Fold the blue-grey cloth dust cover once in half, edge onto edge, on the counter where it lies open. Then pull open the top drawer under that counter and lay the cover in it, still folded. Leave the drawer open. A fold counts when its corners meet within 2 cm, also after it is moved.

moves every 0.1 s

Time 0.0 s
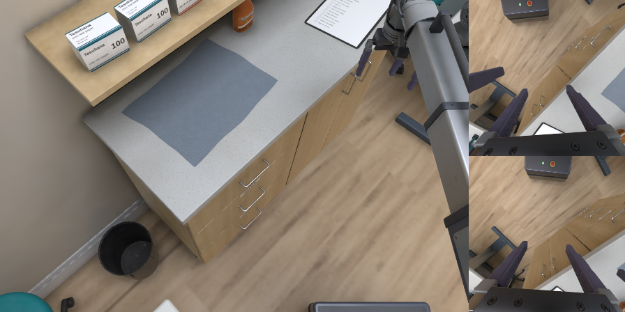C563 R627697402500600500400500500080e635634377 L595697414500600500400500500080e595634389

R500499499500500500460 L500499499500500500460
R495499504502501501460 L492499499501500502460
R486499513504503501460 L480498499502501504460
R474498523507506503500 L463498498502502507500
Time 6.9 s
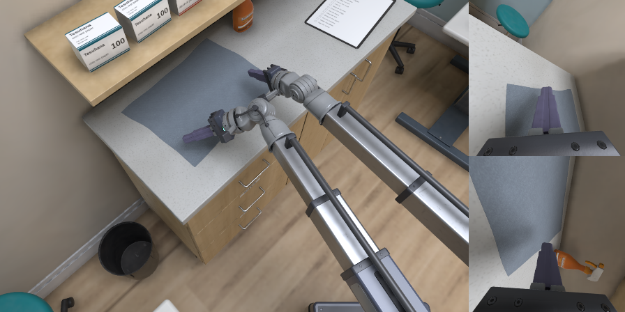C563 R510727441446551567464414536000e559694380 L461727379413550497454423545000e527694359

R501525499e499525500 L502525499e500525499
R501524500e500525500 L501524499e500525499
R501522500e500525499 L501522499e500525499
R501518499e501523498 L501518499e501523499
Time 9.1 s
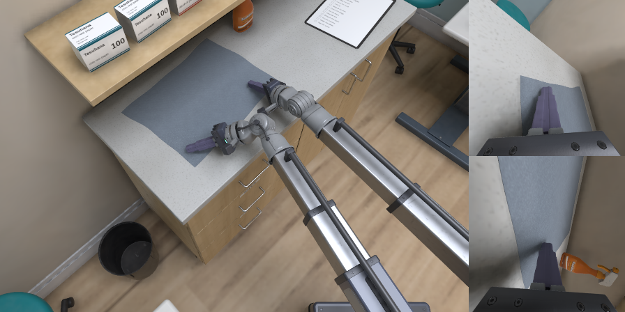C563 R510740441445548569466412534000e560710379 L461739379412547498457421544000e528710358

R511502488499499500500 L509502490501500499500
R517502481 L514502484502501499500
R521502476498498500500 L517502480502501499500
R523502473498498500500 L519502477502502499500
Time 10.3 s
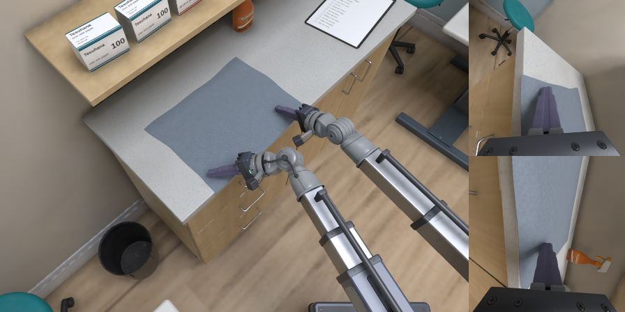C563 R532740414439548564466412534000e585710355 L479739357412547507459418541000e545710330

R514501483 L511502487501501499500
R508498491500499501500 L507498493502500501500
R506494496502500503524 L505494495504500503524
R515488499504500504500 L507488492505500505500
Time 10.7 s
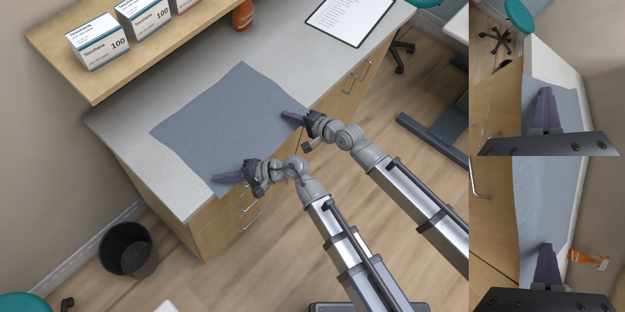C563 R536739410438547563467412533000e590710351 L482739354412546509461417539000e548710325

R528484499506500505500 L512485486506500506500
R540486501505500505500 L514487482505500505500
R542490504503500503540 L514492482504500503540
R536495505501500502540 L511496486502500501540
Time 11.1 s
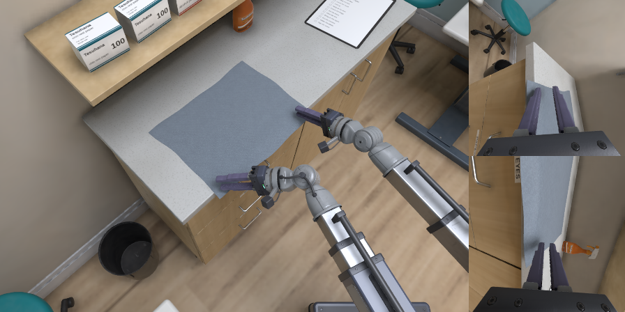C563 R548735411435539565472408528015e602710349 L486735348409539512466412533028e554710317

R526497504500500500540 L508497490500500500540
R514498502500500500540 L504498494499500500540
R506499501500500500540 L502499497500500500534
R501500500500500500538
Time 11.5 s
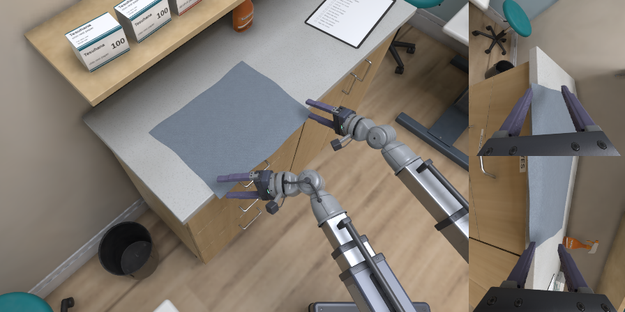C563 R555734412435539565472408528051e608709349 L488734345409539512466412533064e556709314

hold
hold
hold
hold
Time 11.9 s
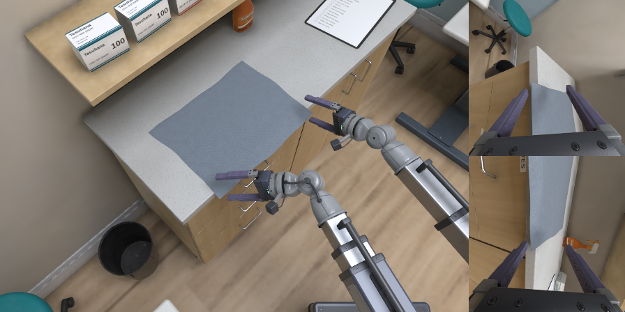C563 R555734412435540565472408528080e608710349 L488735345409540513466412533080e556710314

R500506498498500498500 L501506500496500497500
R498513497495500496500 L501513500493500494500
R496516499494500495500 L499516502492500493500
R494513502495500495500 L496513504494500494500
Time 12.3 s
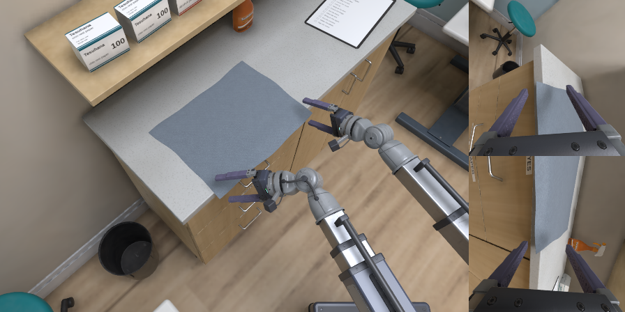C563 R554738411437545563468411532080e606710350 L488738345412546510461416539080e554710317

R494508504 L495508506
R495502504 L495502505
R498499503 L498499503
R500499501 L500499501500500500500
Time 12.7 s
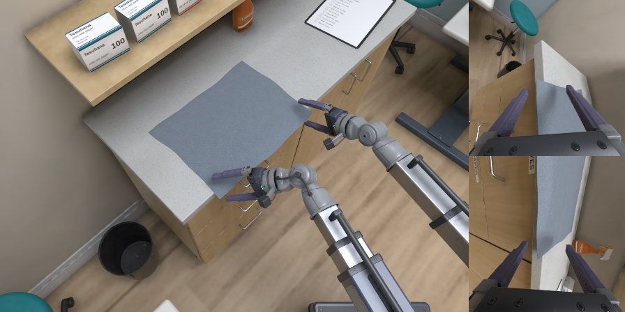C563 R552741413438549562466413534080e603710353 L486741347413549508459419541080e551710319

R501499500500500500460 L501499500500500500460
R501499499500500500460 L501499500500500500460
R501499499500500500460 L501498500500500500460
hold
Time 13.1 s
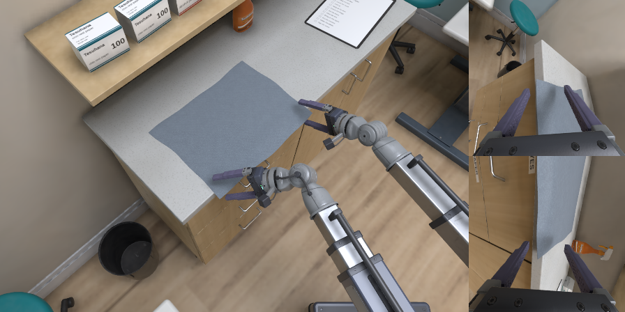C563 R552741413439549562466413534069e603710353 L486741348413549508458419541067e551710320

R500498500500500500460 L501498500500500500460
R500498500500500500460 L500499499500500500460
R500498500500500500460 L500499499500500500460
R501499500500500500460 L500499499500500500460
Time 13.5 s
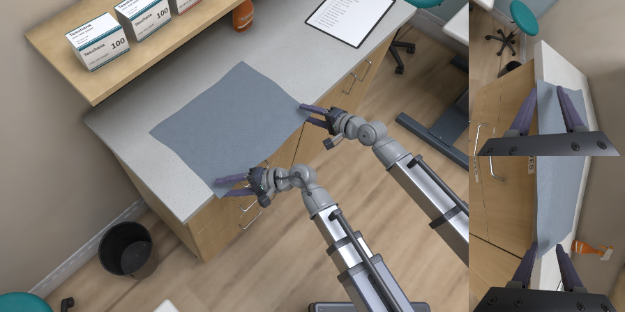C563 R552741413438549562466413534033e603710353 L486741347413549508458419541036e551710320

R501499500500500500462 L501498500500500500460
hold
hold
hold
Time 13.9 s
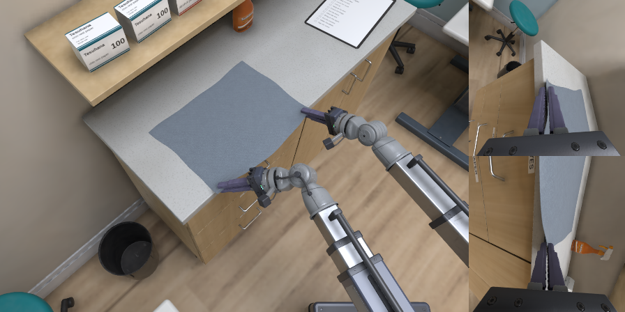C563 R552740413438548562466413534002e603710353 L486740348413548508459419541004e551710320

hold
hold
hold
hold
R505494496502500502500 L504496496503500502500
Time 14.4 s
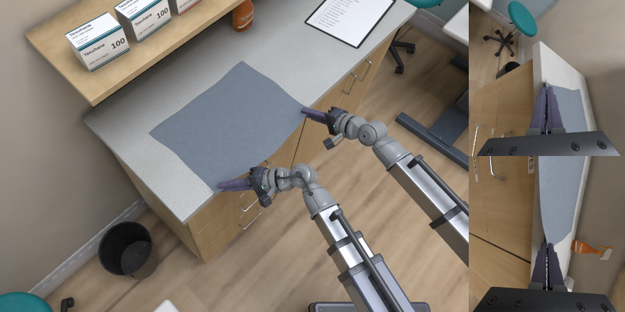C563 R552740413438548562466412534002e603710353 L486740347412547509460418541002e552710320

R509487492504500505500 L508488491507500505500
R515478487507500508500 L513478485510500509500
R518471484510500509500 L516472481512500512500
R520468483511500510500 L518469479512500513500
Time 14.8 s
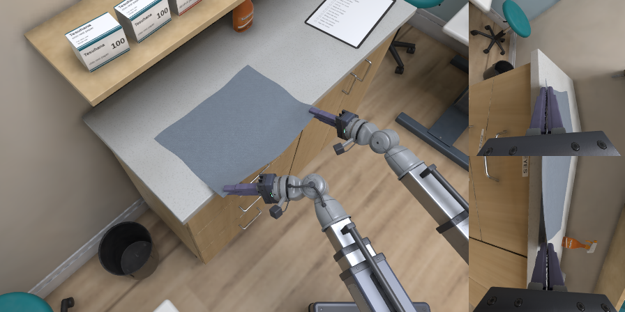C563 R557733408434536566474407525002e610710346 L491732342408535514470409530002e558710312

R520469483510500510500 L517469480512500512500
R516474486508500508500 L514475484510499510500
R512481490506500506500 L510482489507500507500
R506489496 L505489495504500504500
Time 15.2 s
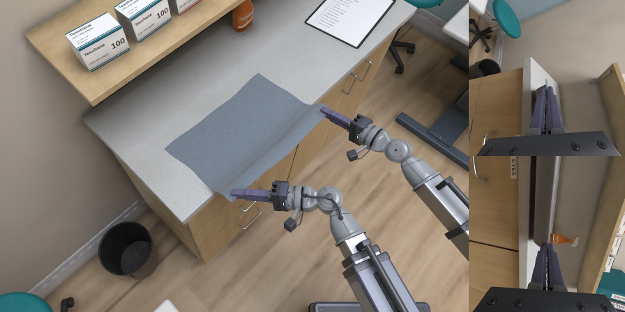C563 R563724403431523569484403516002e618710338 L496724336404522517481404519002e565710303

hold
hold
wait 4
R502498500
hold
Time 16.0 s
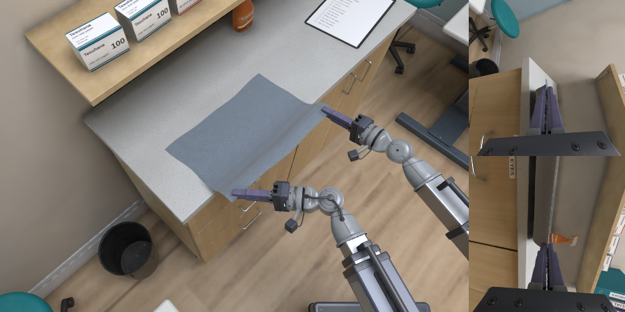C563 R563724403431522569484402515002e618710338 L496724336404521518482403518002e565710302

hold
R501498500500500500500
hold
hold
R495493505502500502500 L495493505502500502500
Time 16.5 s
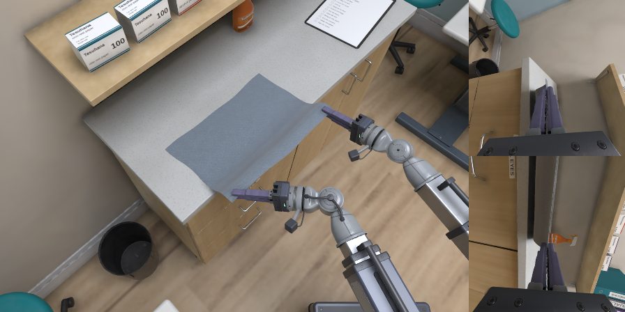C563 R563724403431522569485402515002e619710338 L496724336404521518482403518002e565710302

R488487512504500504500 L488487512504500505500
R478482522506500506500 L478483522506499507500
R472481528506500506500 L472482528507499507500
R468484533505500505500 L467484533506500506500
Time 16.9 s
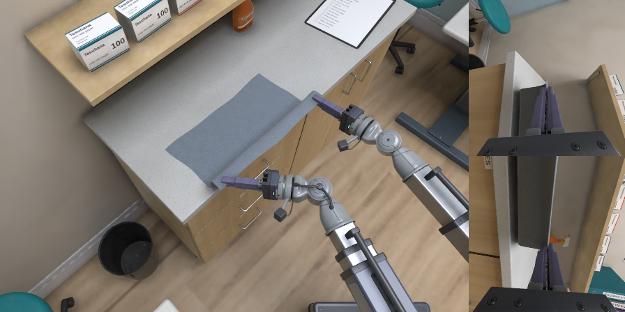C563 R554718412430512570491401509002e612710345 L487718345402513518489401510002e560710309

R467489533503500503500 L466488533504500504500
R466495534 L466495534
R467501533499501499500 L466501533499500499500
R468508533497501497500 L467508533496500496500
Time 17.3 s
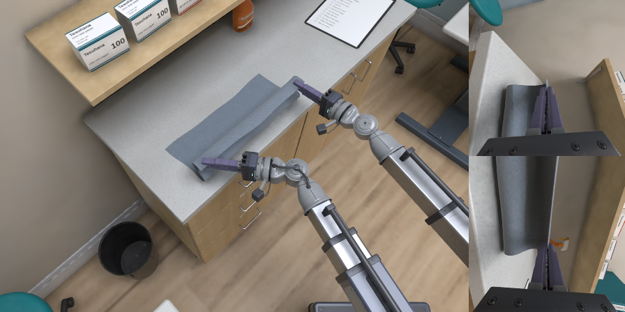C563 R541717424430511570492401508002e600710358 L474717358402511519490401509002e548710322

R469514532495500495500 L468514532494500494500
R471520529493500493500 L471521529491500491500
R474526526491500491500 L474526526489500489500
R479530522489500490500 L478530521487500487500
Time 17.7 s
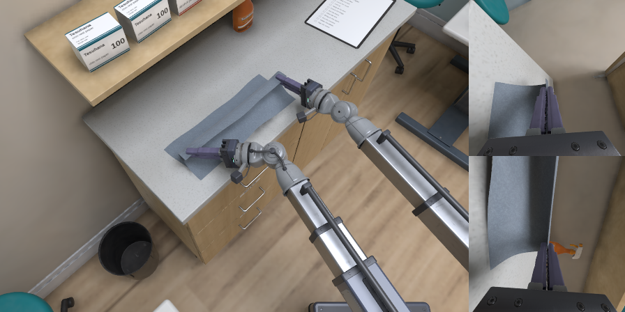C563 R530726435431525568482403517002e588710370 L462726369405525516479405521002e536710335

R484531518489500489500 L483531517487500487500
R490526512490500490500 L490526512488501488500
R495519506493501493500 L494518507491501491500
R499510502496501496500 L498509502
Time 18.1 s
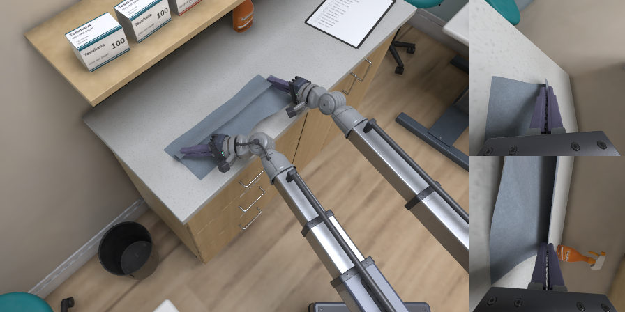C563 R525735440435540565472408528002e580710378 L458735374409540512466412534002e528710344

hold
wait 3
R501498500500500500516 L501499499500500500516
hold
hold
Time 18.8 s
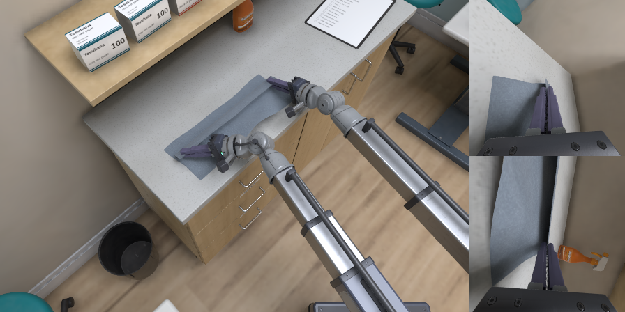C563 R525736440436541565471409529002e580710379 L458736374410541512465413535002e527710344

hold
R501499499 L501498500
hold
hold
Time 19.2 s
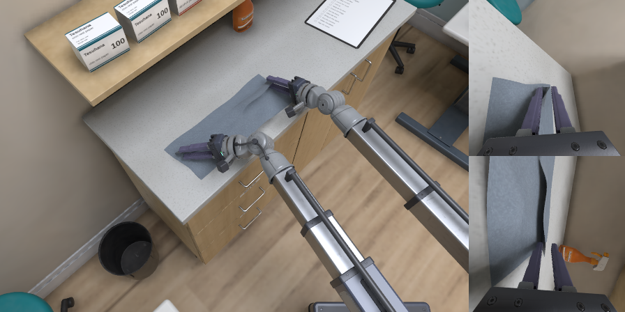C563 R525736440436541565471409529018e580710379 L458736374410541512465413535018e527710344

hold
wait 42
R499496501501500501500 L499496502501499501500
R495492505502500503500 L495493506502499503500
R491491509503500503500 L491492510503500504500
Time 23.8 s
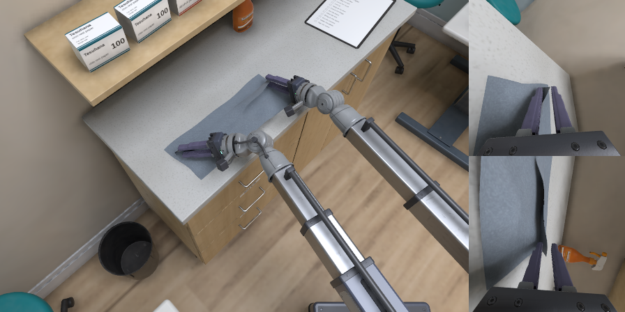C563 R524734441435539565473408528018e579710379 L457735375409539512466412533018e527710345

R489493512 L489493512
R488497513 L488497512501500501500
R488500513499500499500 L488500512499500499500
R490503511498500498500 L490503510498500498500
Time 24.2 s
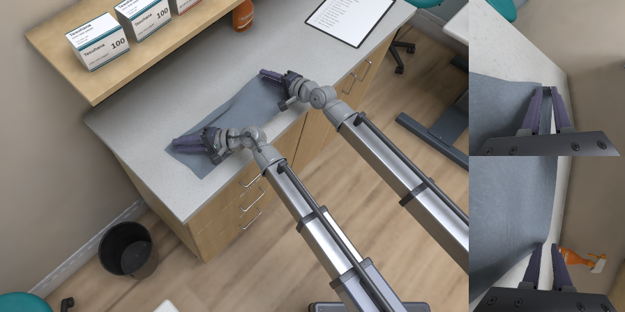C563 R519734446435538566473408527018e575710384 L452735380409539513467411533018e523710350

R493504507498500498500 L493504508497500497500
R498497502500500500509 L499497503500500500509
R503485497504500505500 L504485497505500505500
R511476489507500507500 L511476489509500509500
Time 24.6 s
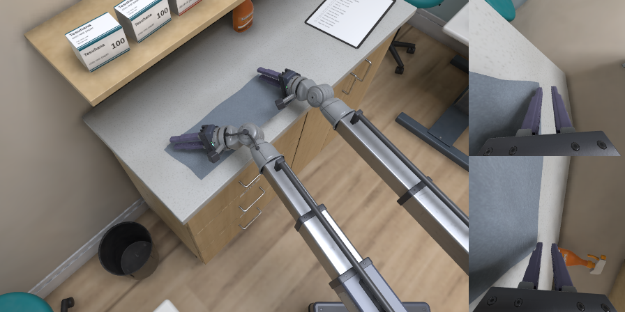C563 R518733447434535566475406525018e573710385 L451733381408536513470410530018e521710351

R519475482508500508500 L518475482510500509500
R519481481506500506500 L519480482508500507500
R512489489 L512489488
hold
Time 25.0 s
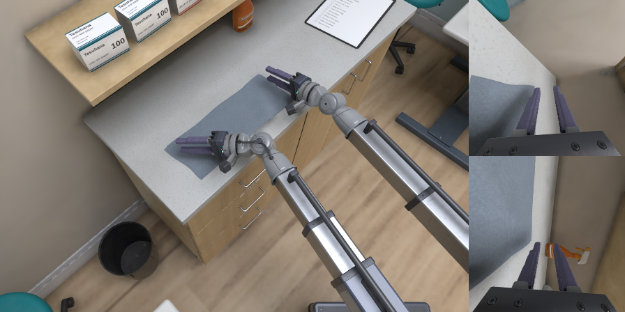C563 R524727441432526569481404519027e580710378 L457727375405527516477405522027e529710343

hold
hold
R501498499
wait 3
R501498487 L499498492
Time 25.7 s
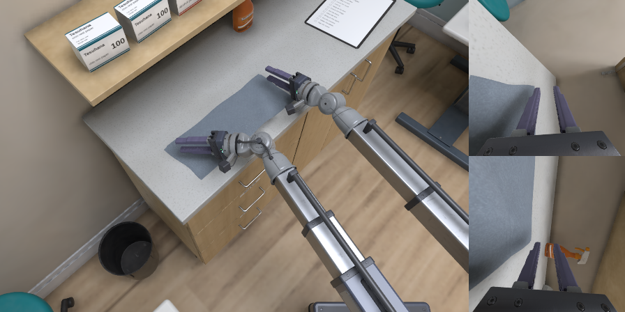C563 R524727442432526569481404519027e580710378 L456727375405527516477405523027e528710344

R501499474 L497498483499499500500
R499499457 L493499470498498500500
R497499448500500499500 L489500463498498499500
R496500442 L486501457497498499500
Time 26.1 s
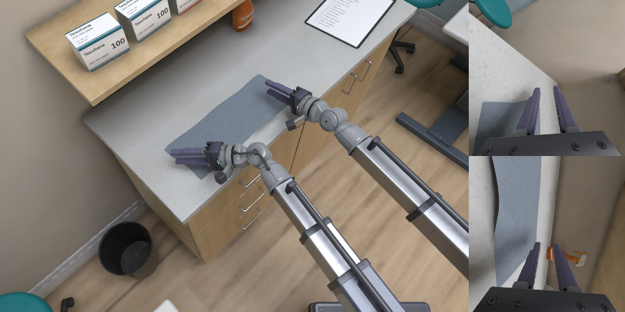C563 R523727425432527568481404519027e580710365 L453728364405528513476406524027e527710336

R496500441 L484501454497497499500
R498501442499500499500 L484501452496496499500
R499502441 L483502449496496499500
R500503442498500499500 L484502446496496498500
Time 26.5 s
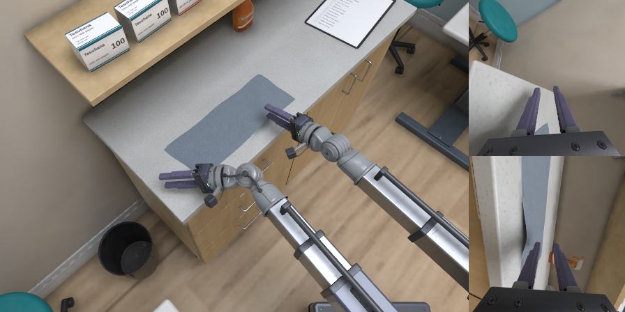C563 R522728403433528568479404520027e581710344 L446729345405530508473408528027e522710323

R501504445498500499500 L484502444496496498500
R502506449497500498500 L485503443495496498500
R502508453497500497500 L486503443495496498500
R502510457496500496500 L487503442495496498500
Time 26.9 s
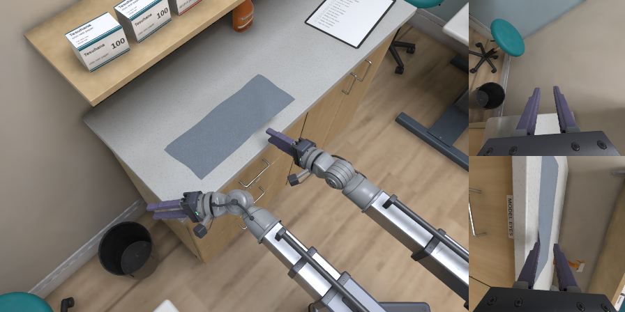C563 R522731383434533567477406523027e582710326 L440731324406533501469410532027e518710307

R501512462495500495500 L488504442494496497500
R501518469493500493500 L489505442494495497500
R499524474491500491500 L489506444493495496500
R497530483488500489500 L490506452494496496500
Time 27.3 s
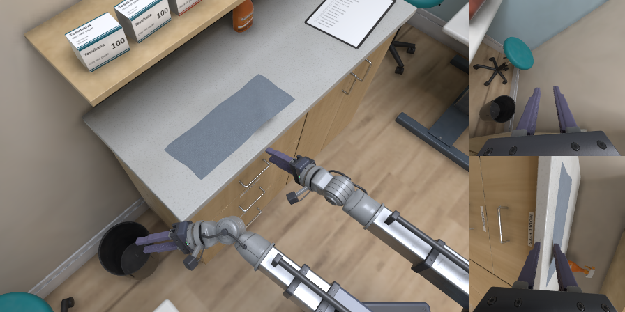C563 R522738372438545564468411532027e581710316 L436733302407537493463415537027e514710292

R496534490486500487500 L491506461494497496500
R497536496485499486500 L492505475495498496500
R499535498485499486500 L493504485495498497500
R501533498485500486500 L494503494496499497500
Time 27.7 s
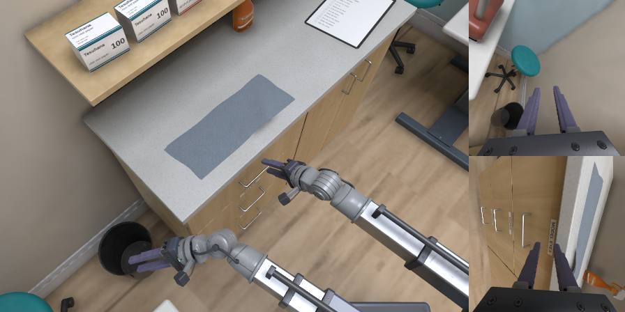C563 R521752370447567553453425547027e574710320 L432736292409541488458419542027e510710286

R503529498486500486500 L495503499497499497500
R504523497488500488500 L496502502
R505516497491500491500 L498501502499500499500
L500499502
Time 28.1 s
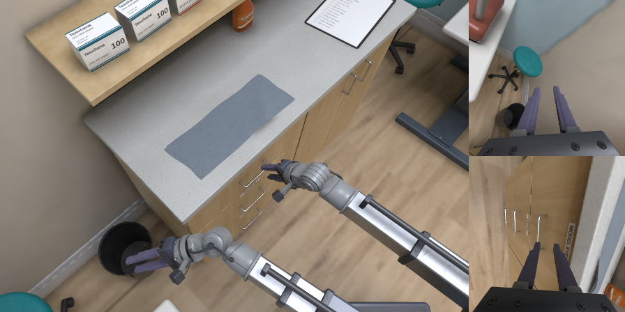C563 R522760369458580542443440557027e568710326 L431737293411543487456421543027e508710287

R502502499 L501498501499500500500
hold
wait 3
L501499500
R501503500e500504500 L501503500e499504499
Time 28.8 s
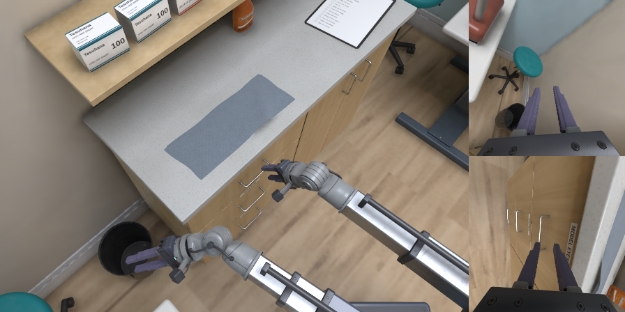C563 R522761369459581542443441557027e567710326 L431737293411543486456422544027e508710287

R501511500e500512500 L500511500e499512499
R501521500e499520501 L500520500e499520500
R501528500e497525502 L501527500e498525500
R501532500e496526504 L501531500e498526499
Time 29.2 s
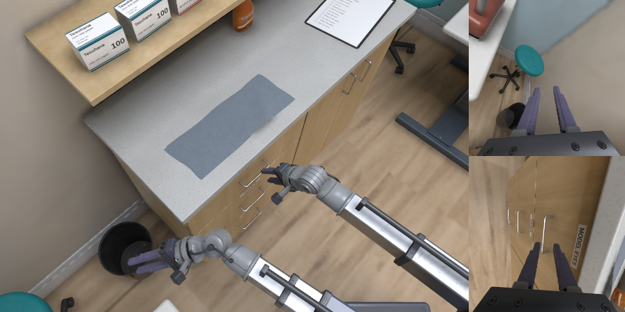C563 R522767369459581542443441557027e567716326 L431744293411543486456422544027e507716287

R501530500e497525503 L501529500e498525499
R501529500e498525502 L501527500e499525500
R501526500e500525500 L501525500e500525500
R501521500e502525498 L501520500e501525500
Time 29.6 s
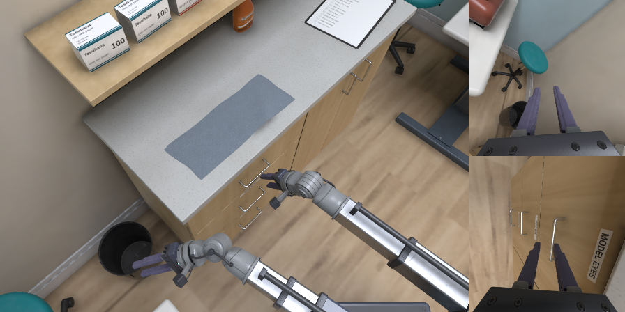C563 R522778369459582541442442558027e567727327 L431754293411544486455422544027e507727287

R501512500e502516498 L501511500e501516500
hold
R500498500
hold
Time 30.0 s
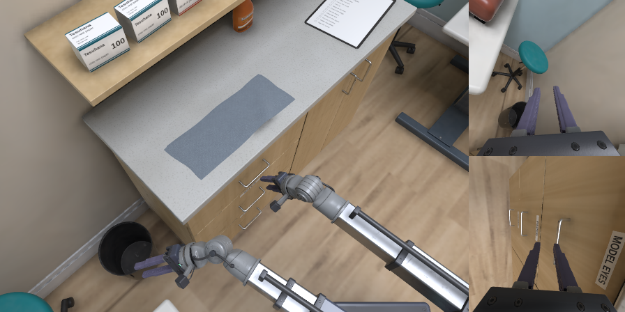C563 R522781369458581542443441557027e567731326 L431758293411542486456422544027e508731287

hold
hold
R496498505
R491497510501500501500
